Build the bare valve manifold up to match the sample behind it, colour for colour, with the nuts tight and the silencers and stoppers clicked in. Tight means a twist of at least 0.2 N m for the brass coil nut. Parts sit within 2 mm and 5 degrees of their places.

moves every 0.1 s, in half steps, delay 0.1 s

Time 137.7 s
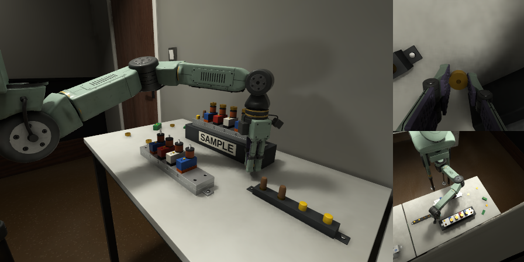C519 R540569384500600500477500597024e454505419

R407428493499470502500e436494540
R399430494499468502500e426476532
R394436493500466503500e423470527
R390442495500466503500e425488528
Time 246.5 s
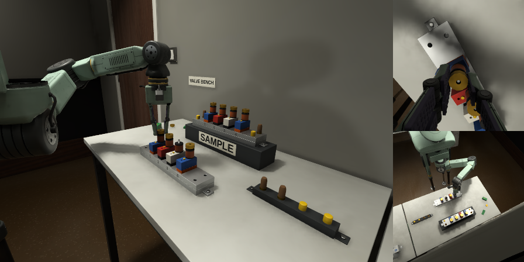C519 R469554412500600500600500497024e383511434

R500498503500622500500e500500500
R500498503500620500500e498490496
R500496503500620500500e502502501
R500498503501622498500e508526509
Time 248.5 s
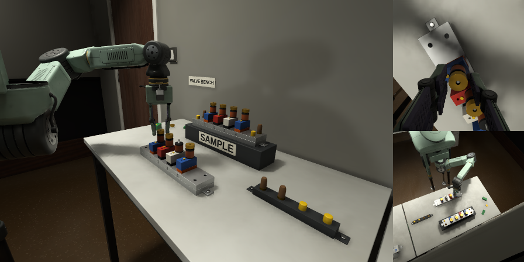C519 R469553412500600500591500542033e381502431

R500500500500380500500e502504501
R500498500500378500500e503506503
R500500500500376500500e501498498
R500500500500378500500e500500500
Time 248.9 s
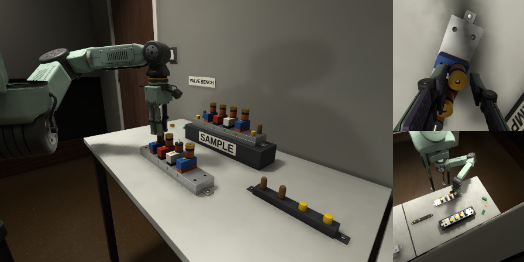C519 R469553412500600500527501596033e381502431

R498500499502378501500e500498500
R500500500500378500500e501498498
R500500500500380500500e502504501
R500500500500380500500e502508504
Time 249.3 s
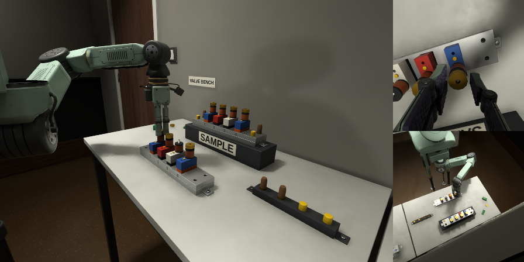C519 R469553412500600500442500582033e381502431

R500500500500378500500e500500500
R500500500500380500500e498498499
R500500500500380500500e498498499
R500500500500380500500e500498500
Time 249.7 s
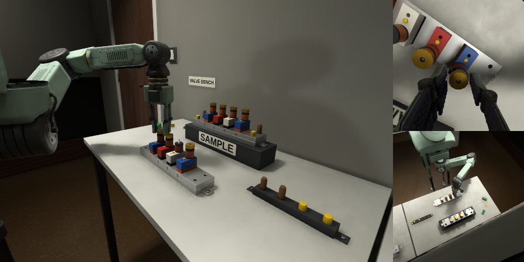C519 R469553413500600500400500508033e381502431

R500500500500378500500e500498500
R500500500500380500500e499488494
R500500500500388500480
R500500500500430500500
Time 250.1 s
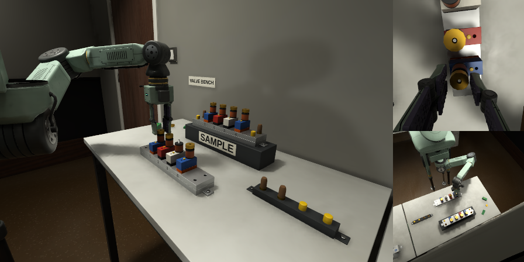C519 R469553413500600500431500428033e380498429

R500500500500474500500
R500500500
R500500503500500500500
hold
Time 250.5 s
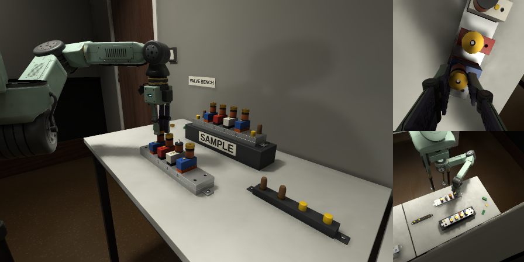C519 R469553412500600500448500415025e380496428

hold
hold
hold
hold
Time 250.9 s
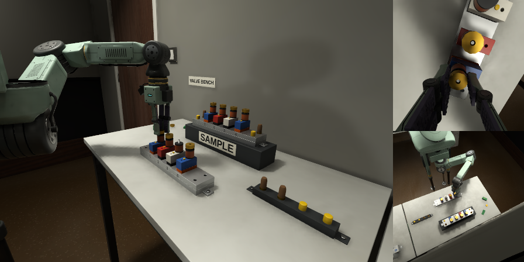C519 R469553412500600500448500414024e380496428

R502500501500550500500e507532516
R502500501500600500500
R502500501500620500500
R500498503500622500500
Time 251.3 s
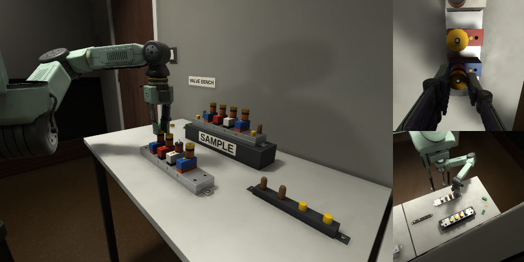C519 R469553412500600500411500454024e382505432

R502498501498624499500e512540517
R502498501498624499500e510526510
R502498501500622500500e503506503
R502498501500620500500e502504501
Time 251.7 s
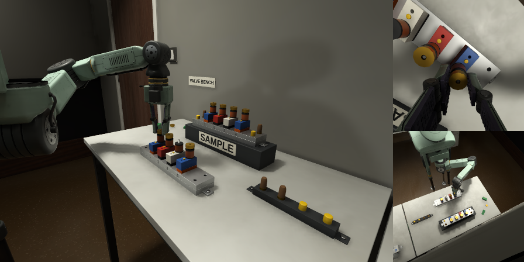C519 R469553412499600499409500542024e383510434

R500498500500618500500e502502501
R500498500498620499500e497492497
R501498498498624499500e498496499
R501498498500620500500e500500500
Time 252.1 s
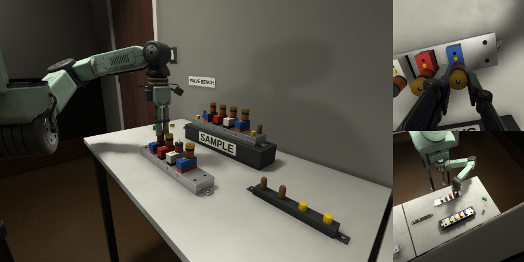C519 R469553412499600500473500596024e383510434

R500498500498622499500e500504500
R500498500498622499500e499504502
R500498500500622500500e498494499
R500498500500622500500e500498500
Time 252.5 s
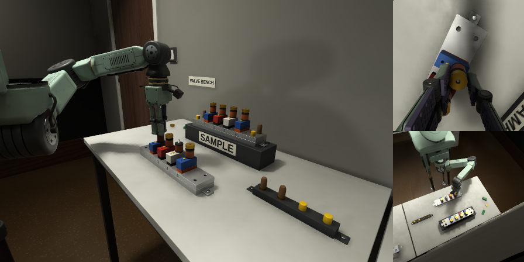C519 R469554412499600500558500582024e383510434

R500498500500620500500e500502500
R500498500500620500500e500500500
R500498500500622500500e500506503
R499498502500624500500e500500500
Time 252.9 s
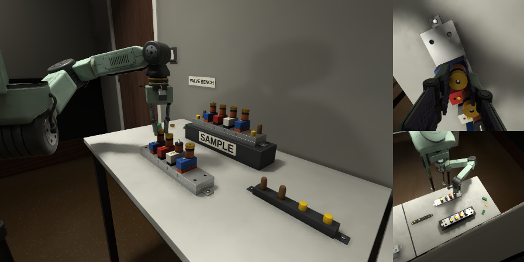C519 R469554412500600500600500508024e384511435

R500498503500622500500e498496499
R500498503500620500500e500500500
R500498503500620500500e498496499
R502498504501622498500e503508503
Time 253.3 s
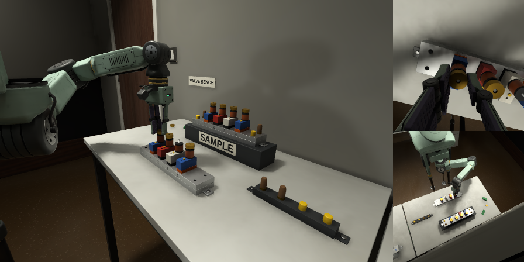C519 R469554412500600500570500429024e383511434

R503498503501624498500e506512505
R503498503501616498500e505510504
R502498501500576500500
R500498503500530500500
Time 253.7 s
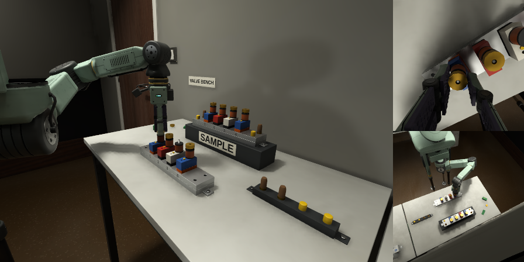C519 R469553412500600500503500400025e384513435

hold
hold
R502498504501500498515
R502498504501500498510
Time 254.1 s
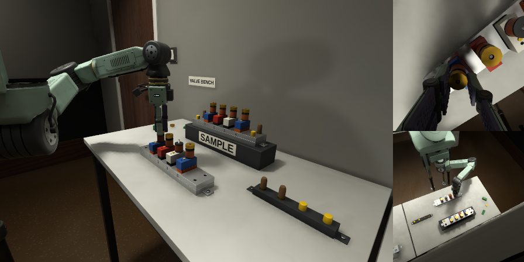C519 R469553412500600499501499400024e384513435

hold
hold
hold
hold
R499478502500500500506
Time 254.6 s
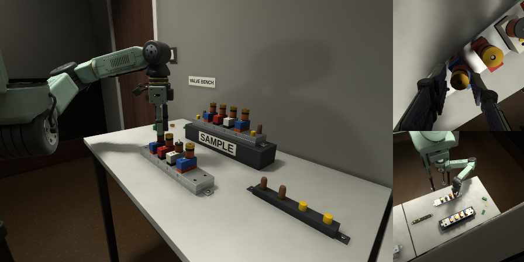C519 R469553413501600500500500400034e384513435

R498458509500496500500
R500458544500478500500e490472490
R499474585500456500500
R499492621500440500500
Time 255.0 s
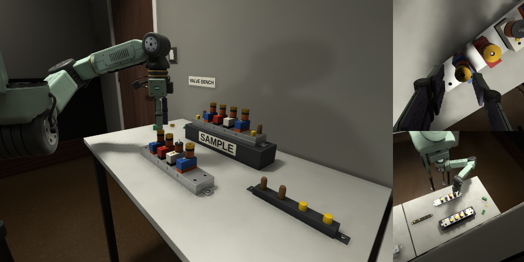C519 R469546419501600500511500401040e382509434

R499508636500432500500
R499518642500428500500
R500524641502430501500
R503526640502430501500
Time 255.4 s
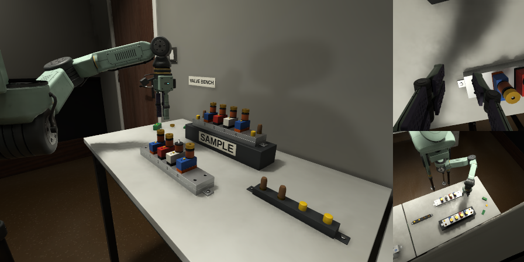C519 R468548448500600499557499418040e383509434

R503528640503430500500
R504530639503430500500
R503534643504428501500
R503542638504428501500
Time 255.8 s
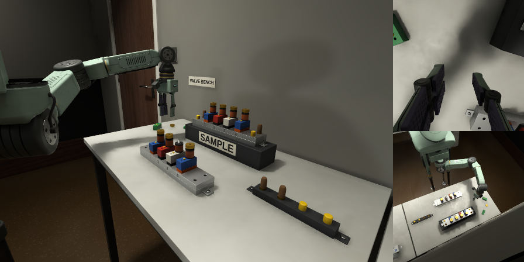C519 R468553477500600499590499456040e392511436

R501548633504430501500
R503550622503438500500
R503552609503446500500
R503550581504460501500
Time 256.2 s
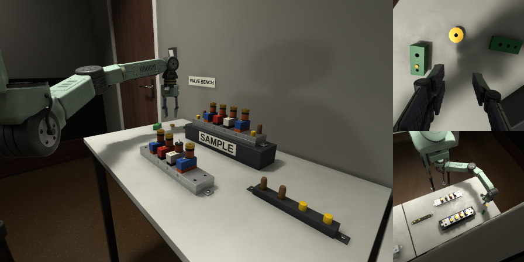C519 R468563503500600498600500502040e411517439

R503544547504476501500
R502530523
R502520507
R503510503503500500500
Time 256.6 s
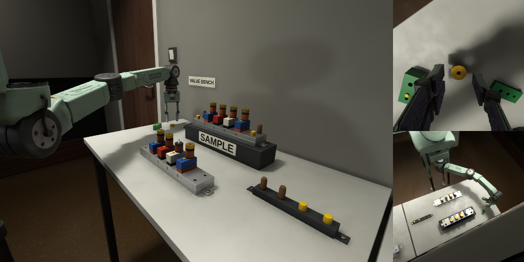C519 R468571512500600499598500517040e418521438

hold
hold
hold
R498518496
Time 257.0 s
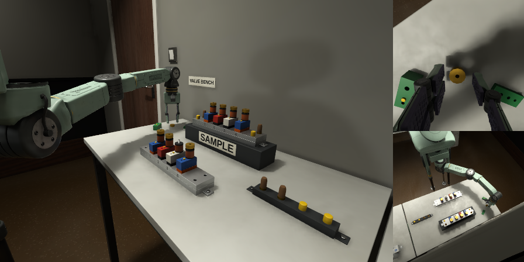C519 R468572512500600500598500517040e418522439

R498532493
R499532494
R501522498
hold
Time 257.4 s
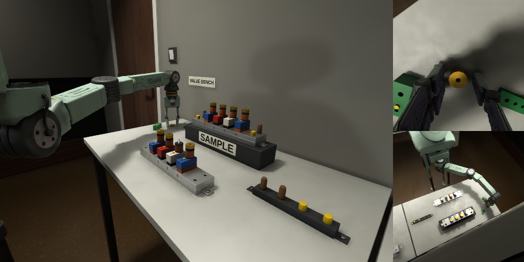C519 R468577511500600500598500518040e414524439

hold
hold
R500500500500500500473
hold
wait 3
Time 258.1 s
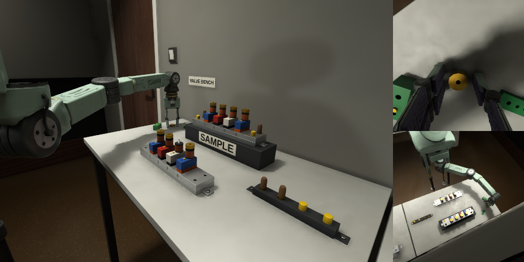C519 R468578511500600500598500518039e414524439

hold
hold
hold
hold
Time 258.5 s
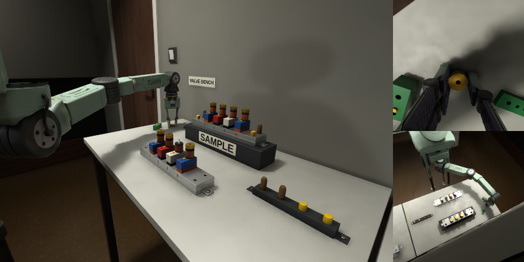C519 R468578511500600500598500518024e414524439

hold
hold
hold
R500482490500494500500
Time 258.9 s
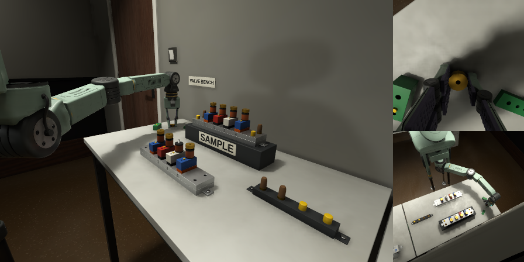C519 R468578511500600500598500518024e414524439

R504462477500486500500
R507452448500472500500
R511452418500458500500
R516452393498444499500
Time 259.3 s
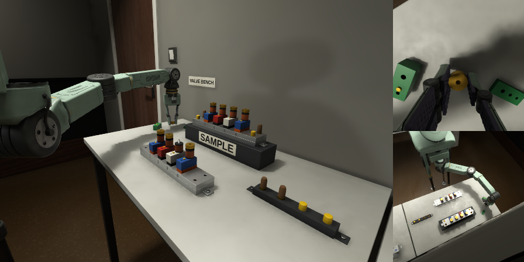C519 R469571504500600501595500532024e404519439

R519452380497436500500
R521456372497432500500e453452484
R520458369497430500500
R521458364496428499500
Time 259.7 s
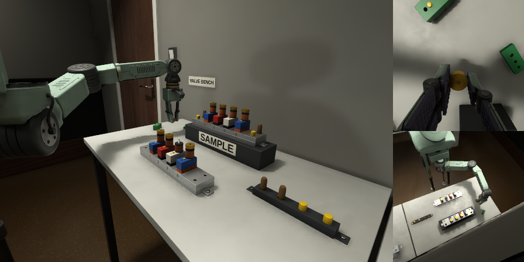C519 R474561478499600502570499571024e393509436

R522460367496428499500
R523464366497428500500e490470487
R523466363497428500500e498484493
R520468363498428499500e507492498
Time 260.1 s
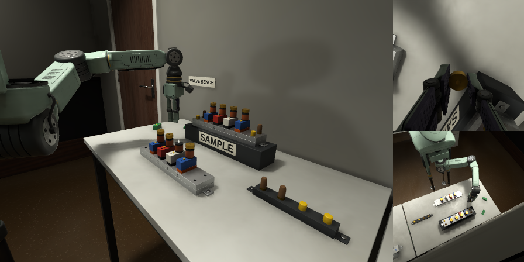C519 R479553450499600501525499597024e391502433

R518468362497428500500e516494500
R518470359497426500500e525488498
R517474363497428500500e534490500
R517478361497428500500e545488499
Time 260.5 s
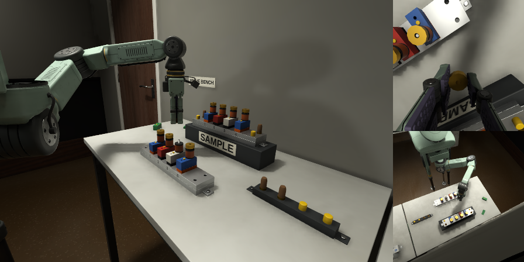C519 R483547421499600501472499596024e395499432

R518484362497430500500e557488498
R516496383498440499500e558502502
R514508411498452499500e550506502
R508522452497474500500
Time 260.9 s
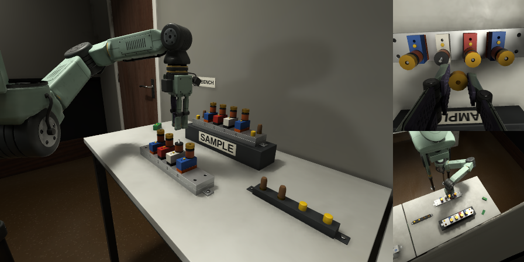C519 R486545395500600501432499574024e406498432

R504526480497488500500
R501522496
R500512500
R500506500
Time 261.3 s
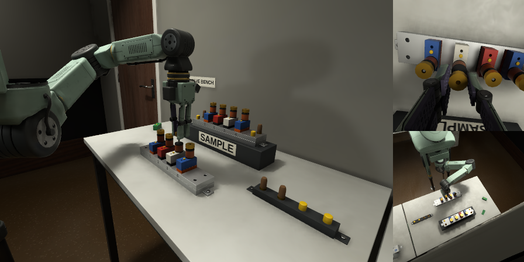C519 R487549391500600499426500567024e407499433

hold
hold
hold
R499502502
R499506502
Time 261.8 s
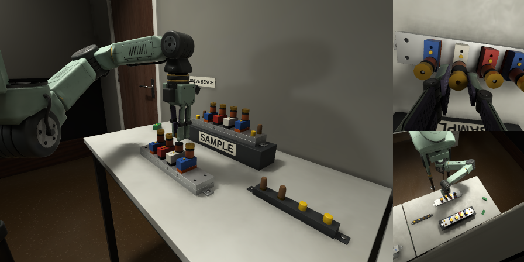C519 R487550391500600499426500567024e407499433

R499514502
R500520500
R500514500
hold
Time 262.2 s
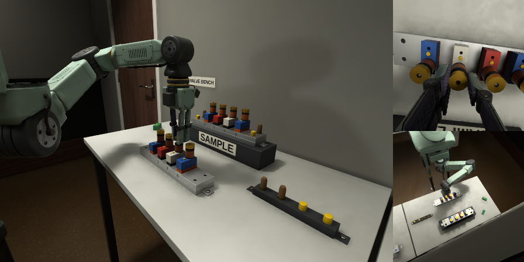C519 R487553391499600500426500567024e407500433

hold
R500504500
R500506500500508500500
R500508500500548500500
R500508500500592500500
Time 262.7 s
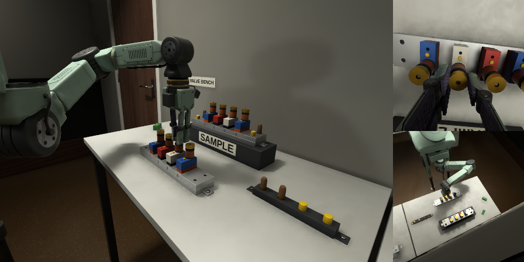C519 R487553391500600500435500576024e408502434

R500506500500616500500
R500506500500620500500
R500506500500622500500e509528508
R500506500500620500500e500502500
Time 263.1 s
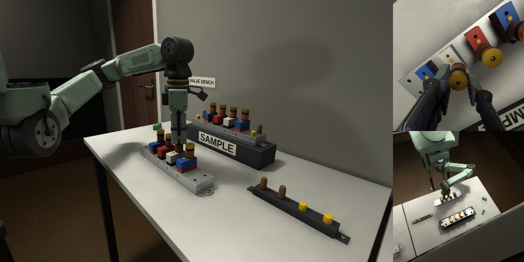C519 R487553391500600500515500599024e411511437

R500506500500618500500e502504501
R500506500500620500500e500500500
R500506500500618500500e502506501
R502506501500620500500e500500500
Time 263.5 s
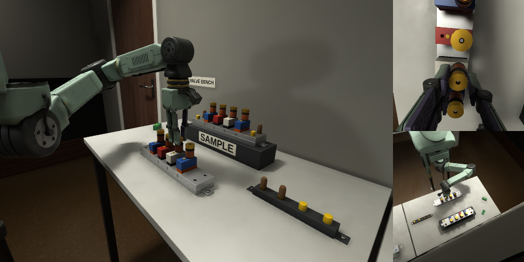C519 R487553391500600500585500553024e411511437

R502506501500620500500e501498498
R502506501500620500500e500502500
R502506501500618500500e497500500
R502506501500620500500e502504501
